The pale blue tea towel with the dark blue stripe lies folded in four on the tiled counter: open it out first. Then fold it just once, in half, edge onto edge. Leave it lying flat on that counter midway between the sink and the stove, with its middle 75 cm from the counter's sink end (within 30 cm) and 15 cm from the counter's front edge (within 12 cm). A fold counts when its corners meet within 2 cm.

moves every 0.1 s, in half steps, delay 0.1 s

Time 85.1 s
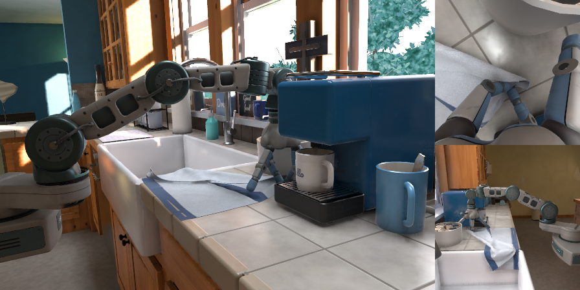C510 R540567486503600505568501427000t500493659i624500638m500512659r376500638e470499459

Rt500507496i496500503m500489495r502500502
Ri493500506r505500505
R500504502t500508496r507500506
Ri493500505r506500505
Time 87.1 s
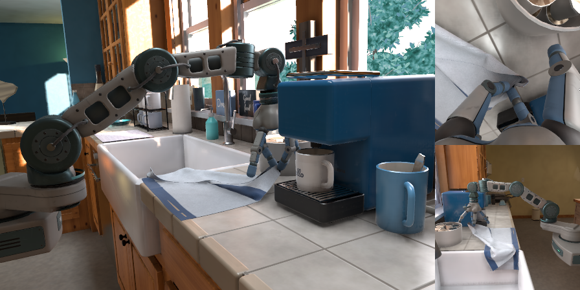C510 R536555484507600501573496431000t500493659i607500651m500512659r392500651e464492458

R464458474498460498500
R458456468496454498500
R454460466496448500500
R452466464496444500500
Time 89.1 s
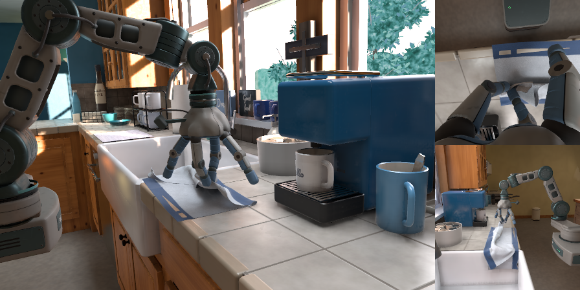C510 R490555445500600500532500595000t500494659i607500651m500512659r393500651e425468424

R482538484500462500500e490508488
R488532488500470500500
R494518492500482500500
R498506498
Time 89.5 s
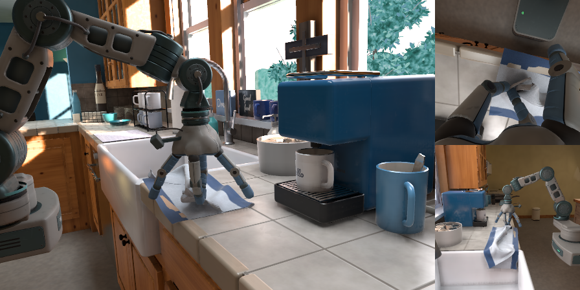C510 R487562442500600500508500600000t500494659i607500651m500512659r393500651e424469422

hold
hold
hold
hold
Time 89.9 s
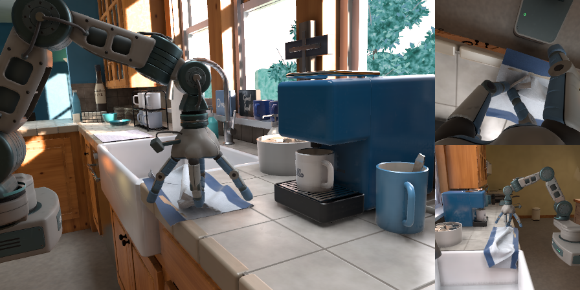C510 R487563442500600500505500600000t500494659i607500651m500512659r393500651e423469422

hold
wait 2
R496502492500486500500
R490502486500472500500
R488502482500466500500
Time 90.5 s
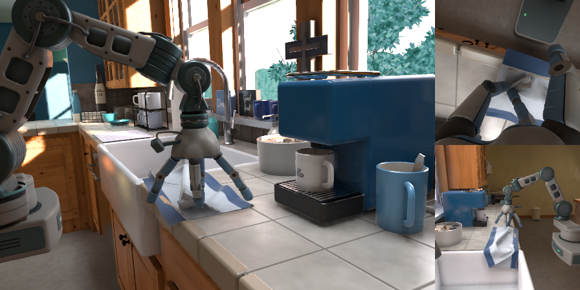C510 R487563441500600500502500600000t500494659i607500651m500512659r393500651e423469422

R488502482500464500500
R490502482500466500500
R490502482500470500500
R494502490500480500500
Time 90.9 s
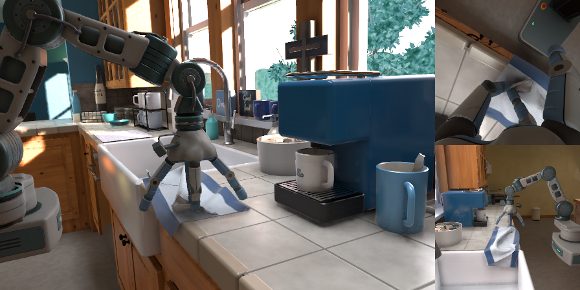C510 R484563437500600500473500596000t500494659i607500651m500512659r393500651e420468419

R498500498
hold
hold
hold
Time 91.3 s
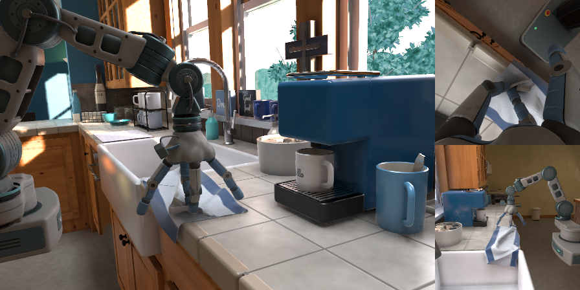C510 R483563436500600500467499595000t500494659i607500651m500512659r393500651e420468419

hold
hold
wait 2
R500498496
R502498494t500504498i503500499m500493496r498500499
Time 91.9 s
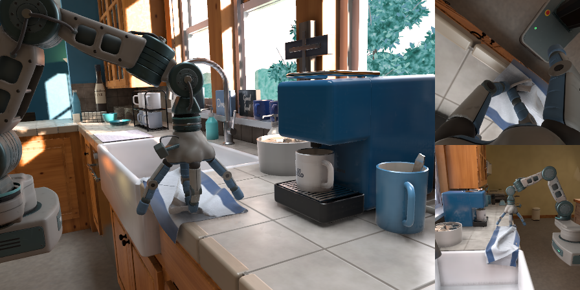C510 R483563436500600500468500595000t500494659i607500651m500512659r393500651e420468419

R502498492t500492499i510500494m500503498r491500494
R502498494t500483499i515500489m500512498r486500490
R502498494t500483500i513500490m500515499r487500490
R502498494t500487500i509500492m500512500r491500492
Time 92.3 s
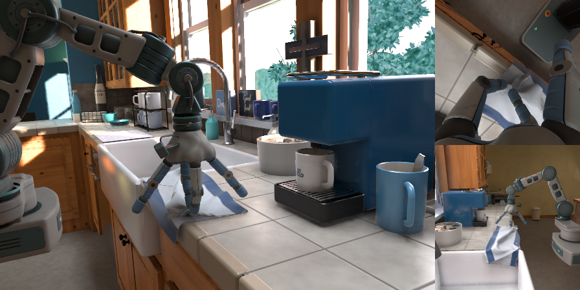C510 R484563434500600500468499595017t500482658i618500643m500518657r382500644e420468418

R502498494m500506500
R502496494m500502500
hold
R500500498
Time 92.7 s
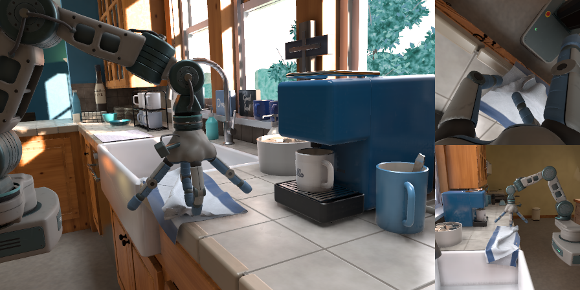C510 R484562433500600500468499595034t500473658i624500638m500526657r376500638e420468418

hold
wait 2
R500486498
R502472496
R508462498
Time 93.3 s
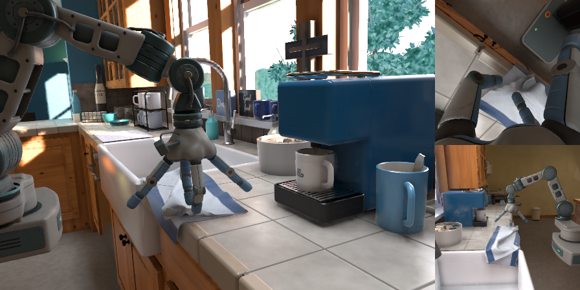C510 R484559433500600500468500595034t500473658i624500638m500526657r376500638e419467418

R512462502
R514468506
R512476506
R508488504
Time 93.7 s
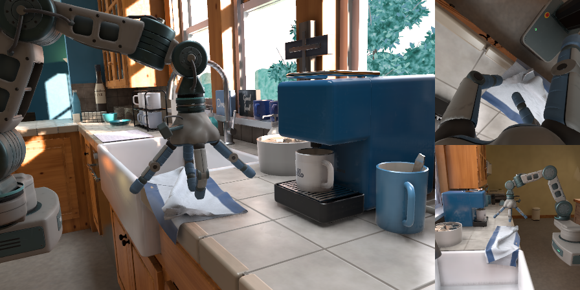C510 R487553433500600500468499595034t500473658i624500638m500526657r376500638e419467418

hold
R500500500
hold
R500500500500504500500t500497500m500503500
R502500506500520500500
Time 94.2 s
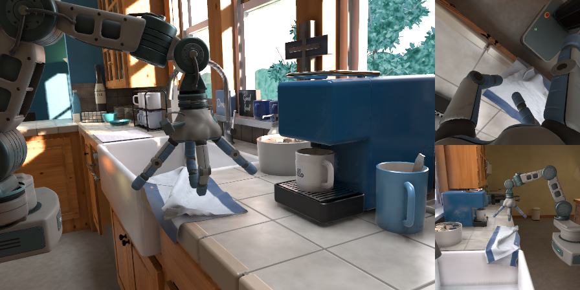C510 R487552433500600500468499595034t500473658i624500638m500527657r376500638e420467418

R506500514500540500500
R508498522500560502500
R508498526502572504500
R510500528502580502500e514506508
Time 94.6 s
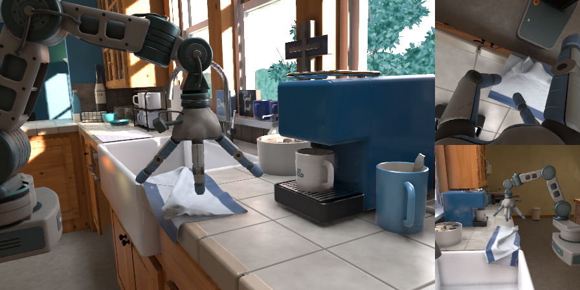C510 R488552437499600501502499600040t500470658i624500638m500529657r376500638e421467420

R510502528502582502500e514508506
R508502528502582504500
R506506528504582504500
R506512528504582504500
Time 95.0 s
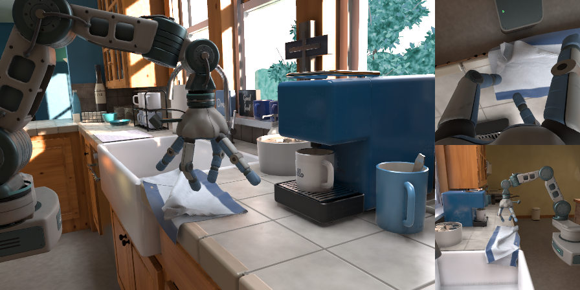C510 R490552443498600503558499581040t500470658i624500638m500529657r376500638e425468422

R504516526502578506500
R504532524502566506500
R502546520502552504500
R500546510502530502500
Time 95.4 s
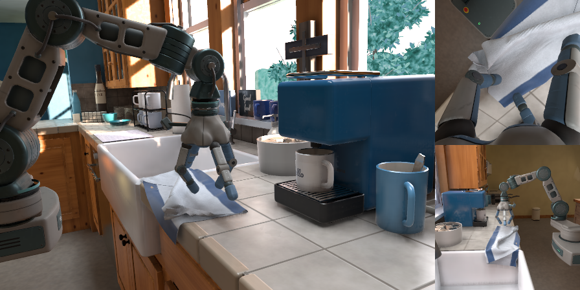C510 R491559449496600506593501536040t500470658i624500638m500529657r376500638e429469425

R500538502
R502528500
R500518500
R500514500
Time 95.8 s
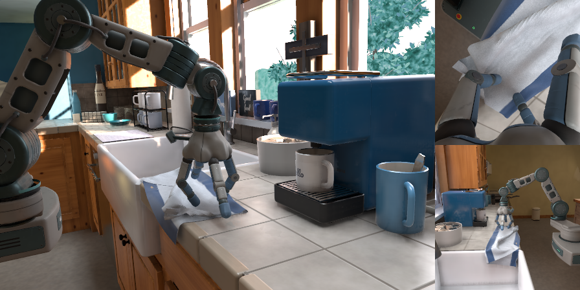C510 R492565449496600507595501532040t500470658i624500638m500529657r376500638e431470425

R500514500
R500510500
hold
hold
hold
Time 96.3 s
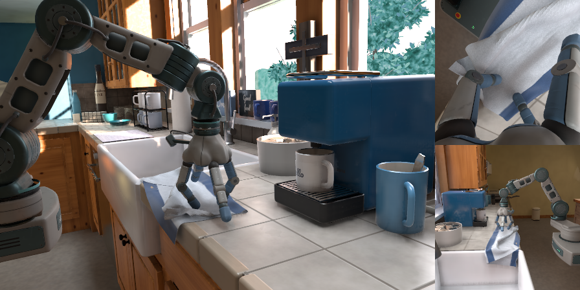C510 R491567449497600507595501532039t500471658i624500638m500529657r376500638e432471425

R514506492500498500500
R530506486500494500500m500501501
R542506480500492498500
R544506476500492498500
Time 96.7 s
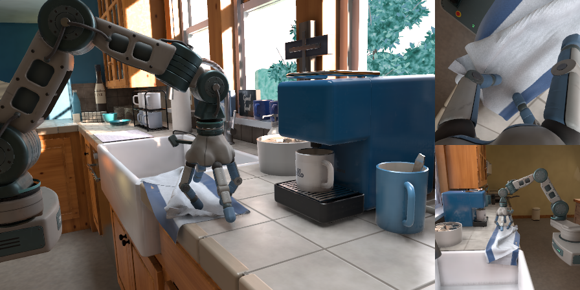C510 R494567448496600507594501534038t500471657i624500638m500528657r376500638e434472425

R544504470500492500500m500503501
R548506466500492500500e532526490
R548506462500492498500e530524488
R546506458500494498500m500503501e530524486
